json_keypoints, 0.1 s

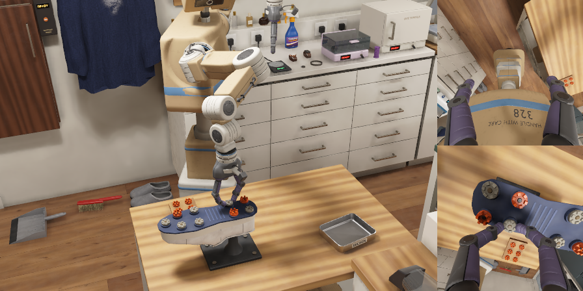R 179 -664 987, 0 0 -100, -75 -66 0, 19, tips 0 -19 145, 0 17 146. L 283 -28 1268, 0 0 -100, 0 -100 0, 126, tips 0 75 146, 0 -74 147. Base. Camera 361 -1873 1880, -14 86 -50, 99 14 -4
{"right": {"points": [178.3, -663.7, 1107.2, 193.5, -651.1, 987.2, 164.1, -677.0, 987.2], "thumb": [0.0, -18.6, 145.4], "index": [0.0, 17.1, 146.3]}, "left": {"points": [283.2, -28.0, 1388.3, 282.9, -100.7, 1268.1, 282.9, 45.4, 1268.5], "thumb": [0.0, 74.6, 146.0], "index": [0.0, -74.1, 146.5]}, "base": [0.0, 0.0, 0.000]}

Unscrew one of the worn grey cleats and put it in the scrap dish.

{"right": {"points": [178.8, -663.3, 1107.4, 188.0, -655.1, 987.4, 170.4, -672.0, 987.4], "thumb": [0.0, -6.1, 140.5], "index": [0.0, -1.5, 138.4]}}
